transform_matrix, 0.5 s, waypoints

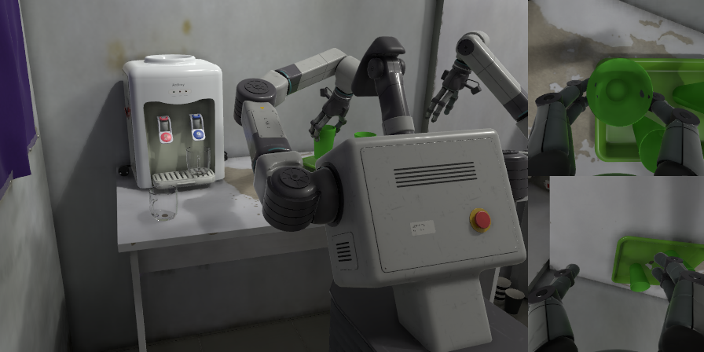R 658 -432 203, 28 17 -95, -51 86 0, 105, tips 0 -62 146, 12 61 147, -12 61 147. L 744 -63 136, 44 15 -89, 31 -95 -1, 61, tips 0 43 145, 12 -35 146, -12 -34 146. Camera -641 560 515, 90 -27 -33, -29 -96 1
right matrix: -0.811 -0.514 0.278 0.658 -0.485 0.858 0.169 -0.432 -0.326 0.002 -0.946 0.203; gripper: 0.105; thumb: 0.000 -0.062 0.146; index: 0.012 0.061 0.147; middle: -0.012 0.061 0.147
left matrix: 0.845 0.311 0.435 0.744 0.273 -0.950 0.149 -0.063 0.460 -0.007 -0.888 0.136; gripper: 0.061; thumb: 0.000 0.043 0.145; index: 0.012 -0.035 0.146; middle: -0.012 -0.034 0.146

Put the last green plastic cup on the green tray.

right matrix: -0.815 -0.508 0.280 0.657 -0.480 0.861 0.166 -0.431 -0.325 0.001 -0.946 0.203; gripper: 0.106
left matrix: 0.848 0.300 0.438 0.758 0.264 -0.954 0.143 -0.087 0.460 -0.005 -0.888 0.087; gripper: 0.046; thumb: 0.000 0.027 0.143; index: 0.012 -0.022 0.144; middle: -0.012 -0.021 0.144
